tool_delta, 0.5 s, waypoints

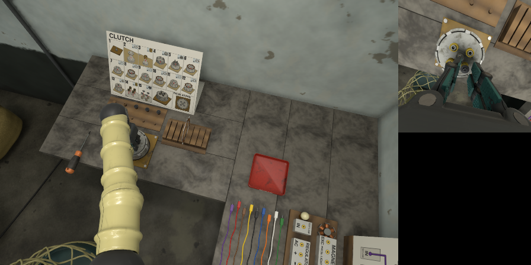R -270 949 374, 0 100 0, 98 0 -22, 25. Base. Camera 1071, 0 91 40, 100 0 0

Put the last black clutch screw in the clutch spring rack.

R501500509500499500476 B500500500
